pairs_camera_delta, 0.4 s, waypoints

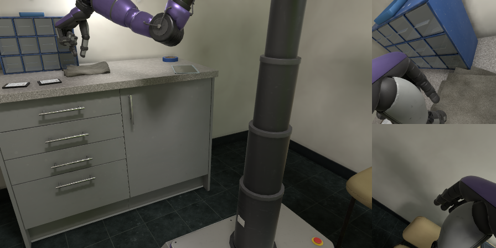R 844 -572 1109, 0 92 39, 89 -18 43, 168, tips 26 -19 216, 37 182 218, 7 183 219, -22 184 213, -49 181 180. L -589 -391 1441, -2 92 40, 96 13 -26, 9, tips 26 -56 218, 28 -106 219, 10 -77 131, -17 -70 116, -37 -69 104. Camera 1231, 0 -92 -39

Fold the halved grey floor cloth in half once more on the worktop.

R: position x=+0 y=+0 z=+0 | L: position x=+1 y=+1 z=+0 rotation rx=-1.0 ry=+0.8 rz=-0.5 grip=+1 thumb thumb_x=+0 thumb_y=+0 thumb_z=+0 index index_x=+1 index_y=-2 index_z=+0 middle middle_x=-1 middle_y=+0 middle_z=+0 ring ring_x=+0 ring_y=+0 ring_z=+0
